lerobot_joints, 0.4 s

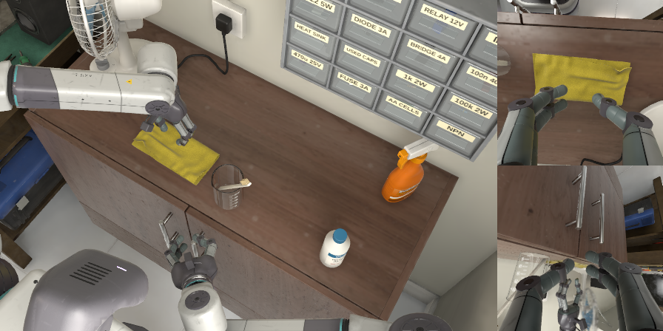R joints 90 25 -123 134 -6 -66 -4, 407 111 826, 57 59 -57, -77 63 -13, 15, tips 0 -17 145, 12 15 146, -12 16 146. L joints 124 55 -116 111 98 -77 -37, 595 284 876, 0 -2 -100, 0 100 -2, 35, tips 0 26 146, 12 -26 146, -12 -26 146. Torso joints 170. Camera 118 -215 1950, 41 25 -88, 53 -85 1
{"right_j1.pos": 90.1, "right_j2.pos": 25.0, "right_j3.pos": -123.0, "right_j4.pos": 134.3, "right_j5.pos": -5.7, "right_j6.pos": -66.5, "right_j7.pos": -3.8, "right_grip.pos": 12, "right_thumb_x.pos": 0.0, "right_thumb_y.pos": -16.8, "right_thumb_z.pos": 145.4, "right_index_x.pos": 11.5, "right_index_y.pos": 15.4, "right_index_z.pos": 146.4, "right_middle_x.pos": -11.5, "right_middle_y.pos": 15.7, "right_middle_z.pos": 146.5, "left_j1.pos": 123.6, "left_j2.pos": 54.9, "left_j3.pos": -115.8, "left_j4.pos": 111.3, "left_j5.pos": 98.4, "left_j6.pos": -77.1, "left_j7.pos": -37.2, "left_grip.pos": 28, "left_thumb_x.pos": 0.0, "left_thumb_y.pos": 26.3, "left_thumb_z.pos": 145.5, "left_index_x.pos": 11.5, "left_index_y.pos": -26.1, "left_index_z.pos": 146.2, "left_middle_x.pos": -11.5, "left_middle_y.pos": -25.9, "left_middle_z.pos": 146.3, "t1.pos": 170.0}

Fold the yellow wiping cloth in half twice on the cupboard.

{"right_j1.pos": 90.1, "right_j2.pos": 25.0, "right_j3.pos": -122.9, "right_j4.pos": 134.4, "right_j5.pos": -5.6, "right_j6.pos": -66.6, "right_j7.pos": -3.8, "right_grip.pos": 12, "right_thumb_x.pos": 0.0, "right_thumb_y.pos": -16.7, "right_thumb_z.pos": 145.6, "right_index_x.pos": 11.5, "right_index_y.pos": 15.7, "right_index_z.pos": 146.7, "right_middle_x.pos": -11.5, "right_middle_y.pos": 16.6, "right_middle_z.pos": 146.4, "left_j1.pos": 120.4, "left_j2.pos": 55.6, "left_j3.pos": -117.4, "left_j4.pos": 112.3, "left_j5.pos": 94.8, "left_j6.pos": -74.0, "left_j7.pos": -39.0, "left_grip.pos": 28, "left_thumb_x.pos": 0.0, "left_thumb_y.pos": 26.8, "left_thumb_z.pos": 145.7, "left_index_x.pos": 11.5, "left_index_y.pos": -25.9, "left_index_z.pos": 146.2, "left_middle_x.pos": -11.5, "left_middle_y.pos": -25.7, "left_middle_z.pos": 146.3, "t1.pos": 169.5}
